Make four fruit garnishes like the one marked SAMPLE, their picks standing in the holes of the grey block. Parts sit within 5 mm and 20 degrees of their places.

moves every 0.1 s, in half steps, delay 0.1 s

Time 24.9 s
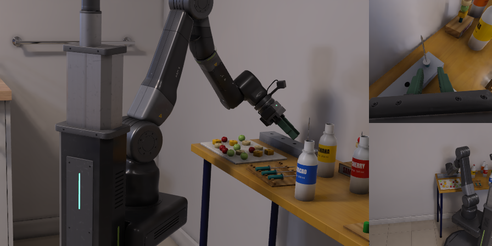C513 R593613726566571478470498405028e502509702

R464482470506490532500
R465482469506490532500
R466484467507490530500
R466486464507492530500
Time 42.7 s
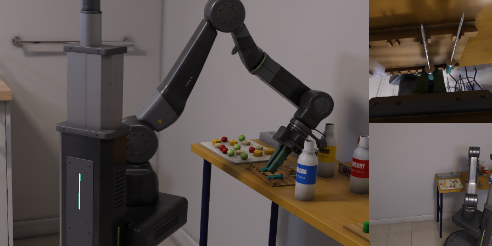C513 R565623666444581481532500405011e527516682

R499460513501506487500
R496464528506510475500
R492466550507512471500
R492468568505512470500
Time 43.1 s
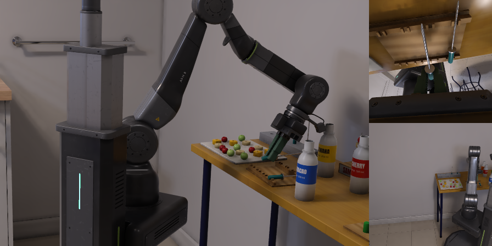C513 R564615673458590487525498403011e515509681

R490470586505512470500
R488472597508512469500
R489474604508512469500
R488478608508514469500
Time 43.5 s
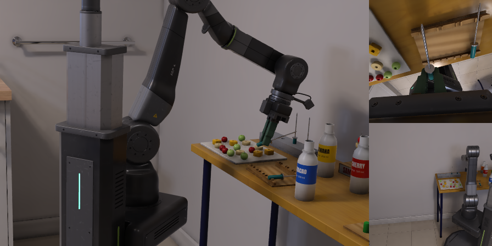C513 R562610691476597493517497402011e499504684

R490482605507514471500
R495484601508512469500
R501488588508512469500
R507492578508512469500
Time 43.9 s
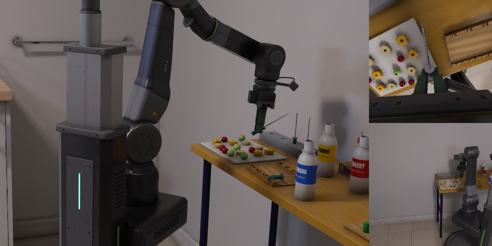C513 R562606712498600498507498400011e488501685

R515498569503510469500
R523500564499508468500
R530502564499508468500
R535502565499506468500
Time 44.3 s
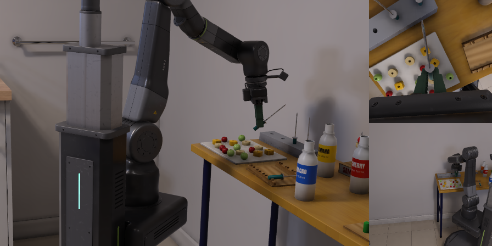C513 R567606728523597498499498400011e486501688

R541502566498506466500
R544502568498508466500
R545504567500508467500
R548502563500506467500
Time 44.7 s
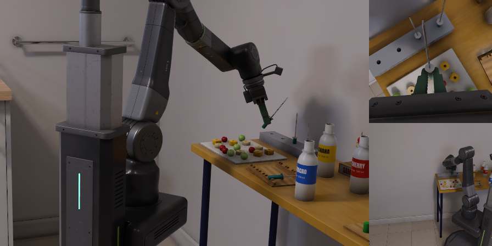C513 R575607741542591495494497400011e490504697

R548502559497506467500
R546502555497508467500
R543504548498508466500
R538504541498506466500
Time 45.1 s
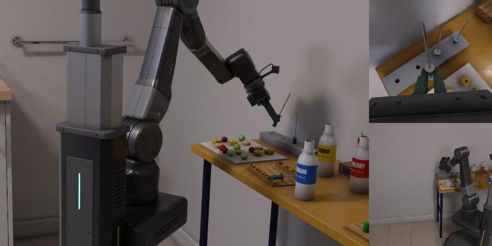C513 R586608754564576490487498401011e496508707

R532504532498506466500
R524506522499506468500
R516510512500506474500
R507514504498504480500
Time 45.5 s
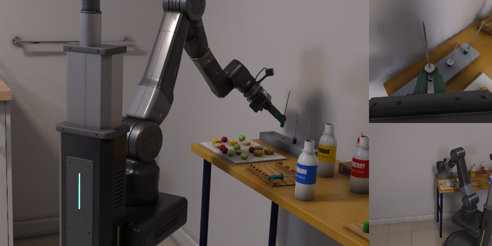C513 R591610759578561486482500402011e501513715

R502526501
R498536499
R499530497
R499520497
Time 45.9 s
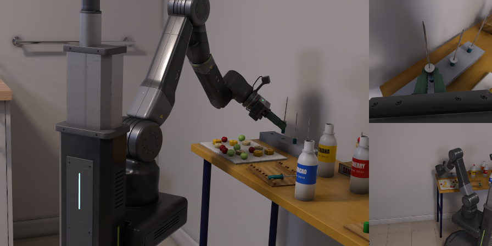C513 R591616759579559485482499402011e504516719

R499510497
R498506499
R497504498
hold
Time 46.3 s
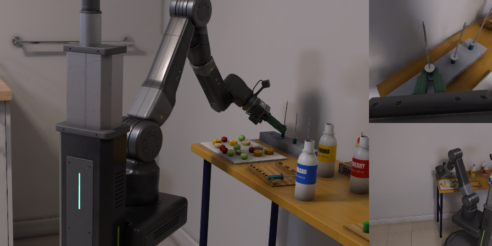C513 R591618759579559485482500402011e505517720

hold
R498498499501500498500
hold
hold
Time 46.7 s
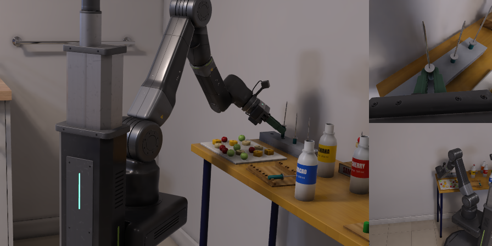C513 R591618759580559485482500402011e505517720

R501498498499500497500
R503498499499500494500
R501500498
hold
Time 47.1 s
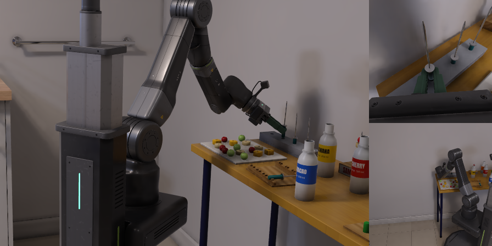C513 R591618759581557485482500402011e506518720

R499502497
R498504499
R498506499
R498506499
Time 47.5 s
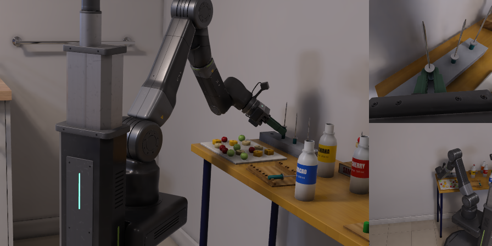C513 R591619759581557485482500402011e506518721

R499506497
R499504497
R498502499
R498502499
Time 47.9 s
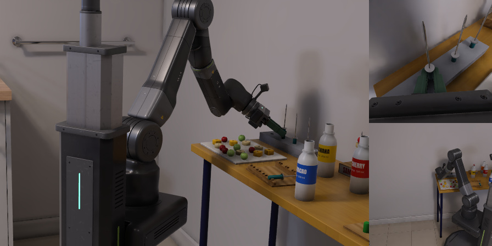C513 R591620759581557485482500402011e507518721

hold
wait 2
R498500499500500500517
hold
hold
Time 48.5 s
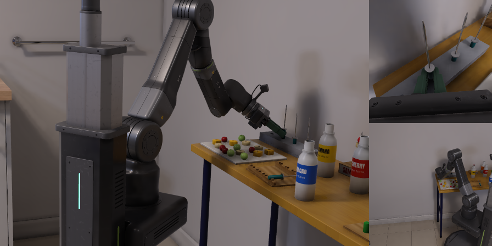C513 R591621759581557485482500402011e507519722

hold
hold
hold
hold
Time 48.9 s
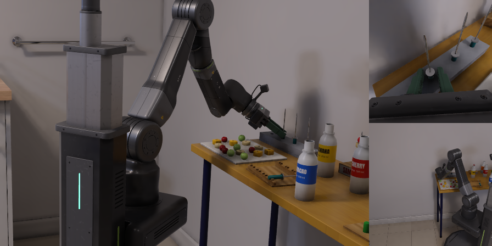C513 R591621759581557485482500402028e507519722

hold
hold
hold
R489490502
R475482506
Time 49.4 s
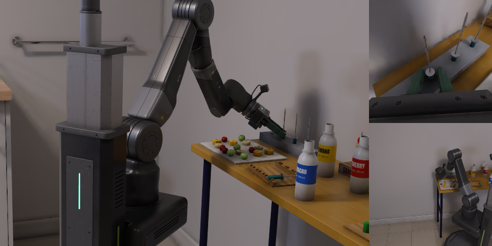C513 R590620759581557485482500402028e506518722

R462474507
R457472504
R460476496501498510500
R464480486502496520500
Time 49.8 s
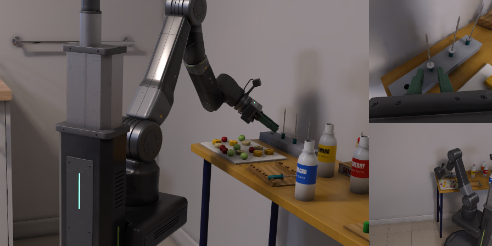C513 R582615760580559485482500402028e500514719

R468482475503494525500
R470484469501494529500
R471484463501494529500
R472484461502494530500
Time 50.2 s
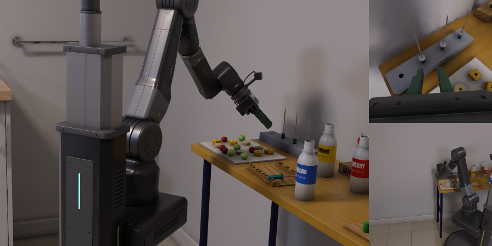C513 R575612753565575490488498401028e493508708

R475486453502494530500
R477486450502494530500
R478486446502494530500
R479488444501494532500
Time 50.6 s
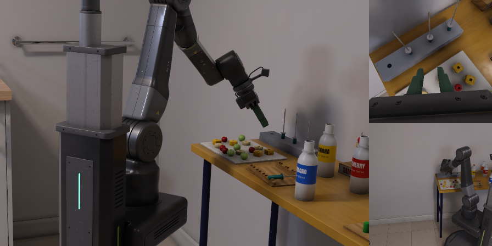C513 R571609743550586494492498400028e488504697

R483490442500494531500
R484490440501492529500
R486490437502492530500
R487492438502494530503
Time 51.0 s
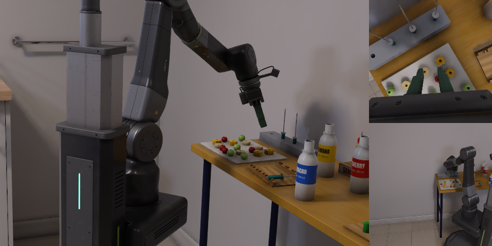C513 R568607729527596498499499400028e486502689

R489494439500494531500
R490494437500494531500
R492496438500492531500
R494498435500492531495
